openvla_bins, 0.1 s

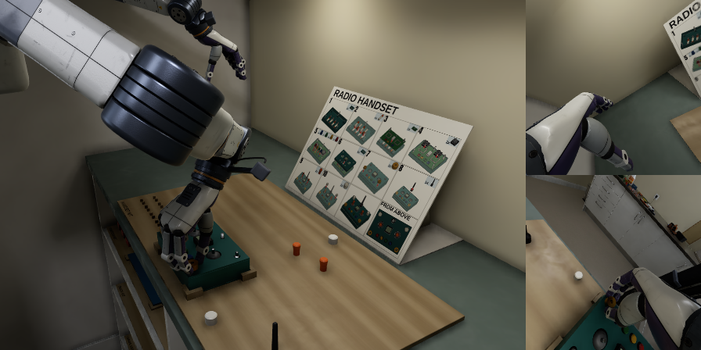R -123 151 766, 0 92 40, -68 29 -67, 15, tips 14 31 125, 24 61 126, 6 61 125, -10 40 65, -22 39 58. L -107 -279 1263, 1 92 40, -82 23 -52, 96, tips 15 12 123, 21 -106 124, 4 -106 125, -13 -106 122, -28 -104 102. Base. Camera 509, 0 -92 -39

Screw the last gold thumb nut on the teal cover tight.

128 128 128 127 164 143 0 128 128 128 128 128 128 128 128 128 128 128 127 128 128 128 128 128 128 128 128 128 255 128 128 128 128 128 128 128 128 128 128 128 128 128 128 128 128 128 128
